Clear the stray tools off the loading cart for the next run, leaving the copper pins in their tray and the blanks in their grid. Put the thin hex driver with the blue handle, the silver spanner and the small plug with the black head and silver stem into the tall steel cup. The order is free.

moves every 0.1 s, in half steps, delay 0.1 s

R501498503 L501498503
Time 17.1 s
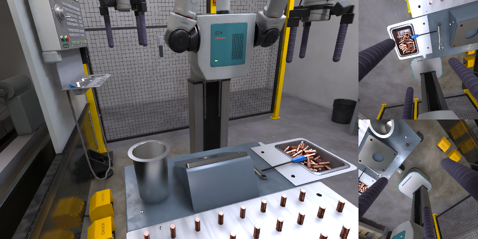C522 R457506428500600500404500473116e520416500 L588522405500600500404500473116e613426495

R502504501500496500500
R503514497500492500500
R504534491500484500500
R506554485500474500492
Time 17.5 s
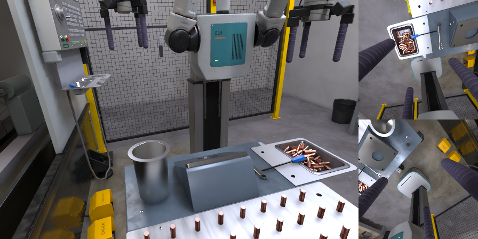C522 R458509427500600500405500469116e519416499 L588522405500600500404500473116e613426495

R506570479500464500500
R507582475497458501479e468502456
R507590475497456501500e466506449
R508590473498454499485e458508446
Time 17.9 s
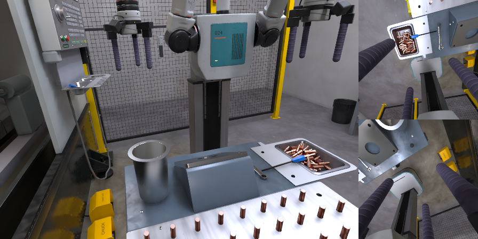C522 R459526422500600501418500443095e513416492 L588522405500600500404500473116e613426495

R508590473498454499500
R508590473497456501484
R507590475497456501500
R507590475497454501487
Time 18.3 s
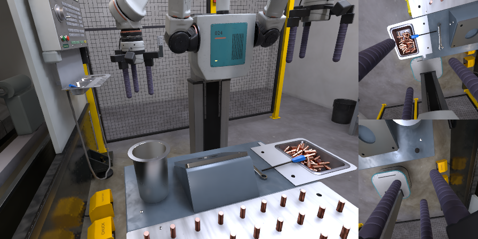C522 R461547416500600501442501419065e503418480 L588522405500600500404500473116e613426495

R508590473497454501500
R508590473497454501494e457540428
R507590475498456499500
R507590477498458499500
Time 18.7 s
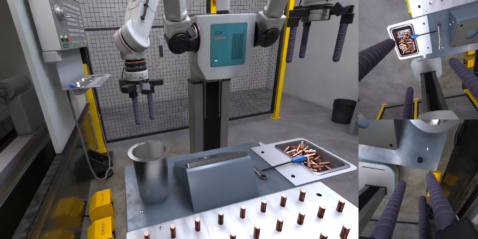C522 R462565410500600500469500405047e492425465 L588522405500600500404500473116e613426495

R505582481497464501500
R505570487497472501500
R504550491497482501500
R502530494497490501500
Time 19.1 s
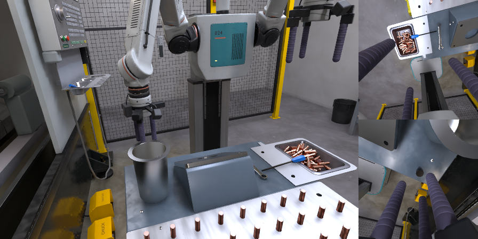C522 R463585405501600501498501400047e483435452 L588522405500600500404500473116e613426495

R503514499
hold
R501498503
R499498502500500500500
hold
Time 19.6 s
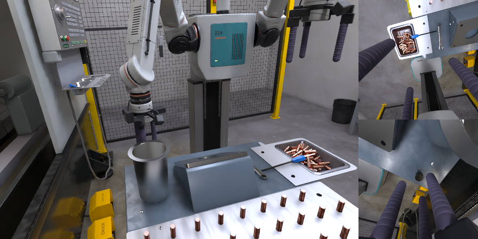C522 R463588405500600500501500400047e481438449 L588522405500600500404500473116e613426495

hold
hold
R501496503
R503494503
R503494503
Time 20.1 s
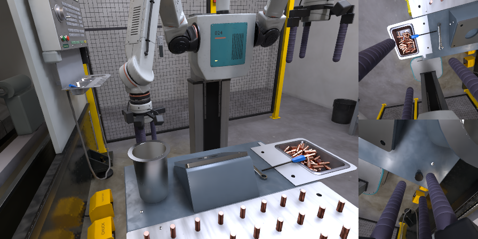C522 R463588405500600500501500400047e481438449 L588522405500600500404500473116e613426495

hold
hold
R499506502
R499516502500500500503
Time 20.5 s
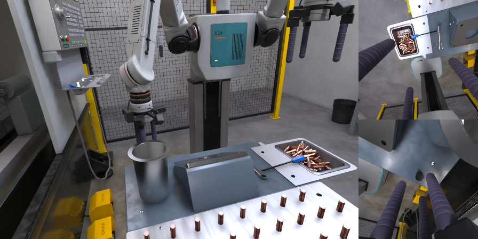C522 R463588405500600500501500400047e481438449 L588522405500600500404500473116e613426495

R499532502500500500503
R500542500500500500494
R497544501e497538467
R499540502500500500492e500534472
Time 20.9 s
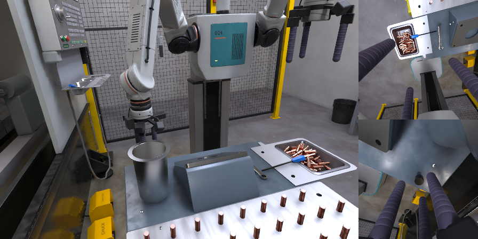C522 R463594405500600500501500400050e479443445 L588522405500600500404500473116e613426495

R502528501e497526480
R501514503e496516488
R501504503e498508493
Re501506496
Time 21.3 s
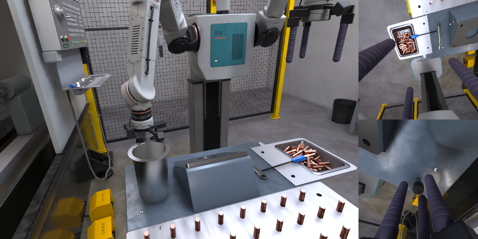C522 R463602404500600501501501400039e479448441 L588522405500600500404500473116e613426495

hold
R501496503499500502460
hold
hold
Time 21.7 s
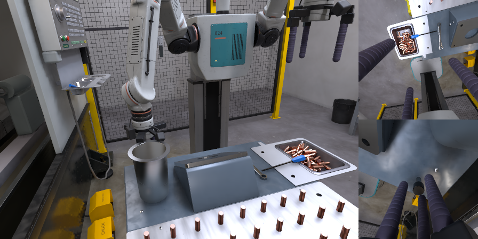C522 R463602404500600500501500400039e479448441 L588522405500600500404500473116e613426495

R499498502
hold
hold
hold
